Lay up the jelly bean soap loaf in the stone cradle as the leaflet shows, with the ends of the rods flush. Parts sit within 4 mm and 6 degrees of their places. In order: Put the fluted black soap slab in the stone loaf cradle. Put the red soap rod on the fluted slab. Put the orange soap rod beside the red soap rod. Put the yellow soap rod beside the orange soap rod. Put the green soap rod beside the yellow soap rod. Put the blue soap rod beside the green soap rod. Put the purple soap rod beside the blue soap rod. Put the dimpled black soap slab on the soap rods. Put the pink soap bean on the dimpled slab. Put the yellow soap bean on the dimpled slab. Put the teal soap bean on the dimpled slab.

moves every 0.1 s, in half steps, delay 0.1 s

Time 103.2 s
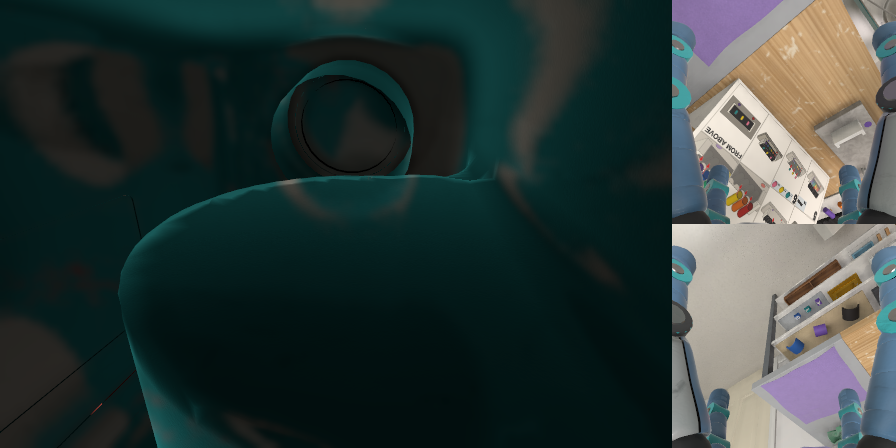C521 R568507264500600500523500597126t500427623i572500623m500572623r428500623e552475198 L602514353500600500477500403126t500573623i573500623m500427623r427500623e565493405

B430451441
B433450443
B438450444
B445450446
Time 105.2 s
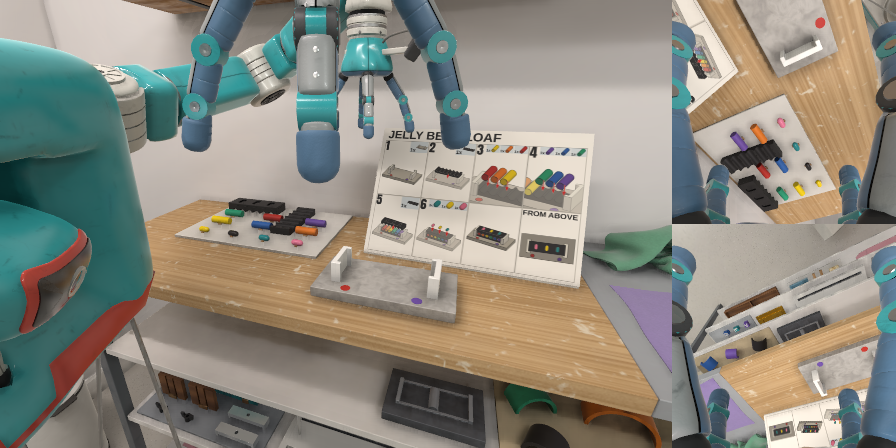C521 R497507303500600500497500600126t500427623i572500623m500572623r428500623e495475232 L507515398500600500503500400126t500573623i573500623m500427623r427500623e462493437

B471473531
B476476521
L503498500 B482478509
B489479497
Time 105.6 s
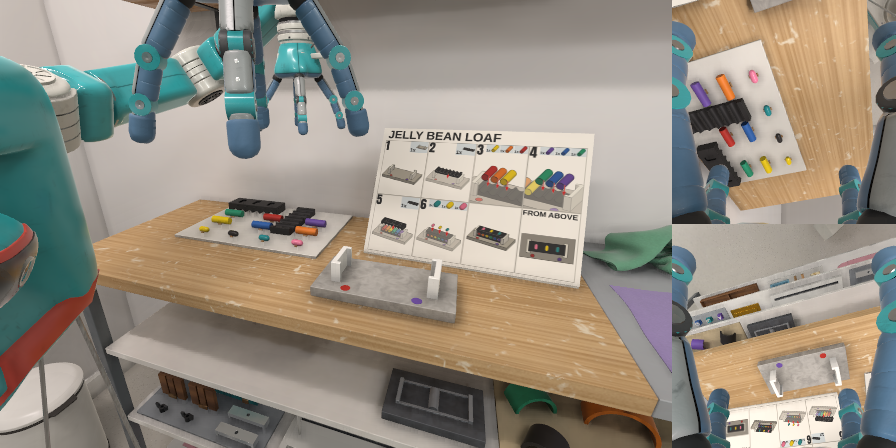C521 R485507313500600500483500599126t500427623i572500623m500572623r428500623e493475244 L482514408500600500517500401126t500573623i573500623m500427623r427500623e429493441

L504498498
R502498497
hold
hold
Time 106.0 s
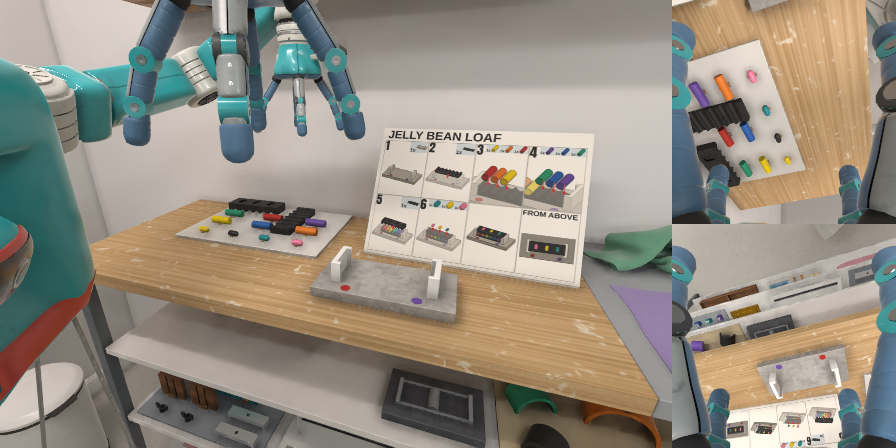C521 R485507311500600500485500599126t500427623i572500623m500572623r428500623e491475243 L483515407500600500516500401126t500573623i573500623m500427623r427500623e427493440

hold
hold
hold
hold
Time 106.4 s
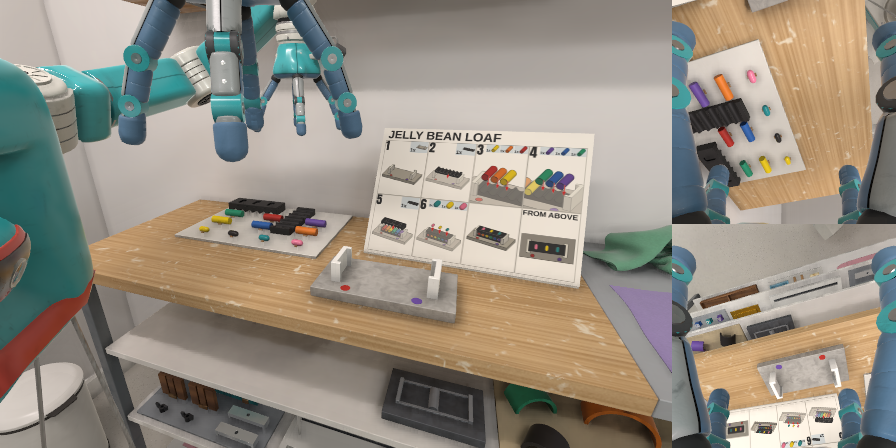C521 R485507311500600500485500599126t500427623i572500623m500572623r428500623e491475243 L483515407500600500515500401126t500573623i573500623m500427623r427500623e428493440

hold
hold
L494510518500508500500t500492500i491500500m500509500r509500500e480496508 B500500500
L492524539500518500500t500488500i488500500m500512500r512500500e458488514
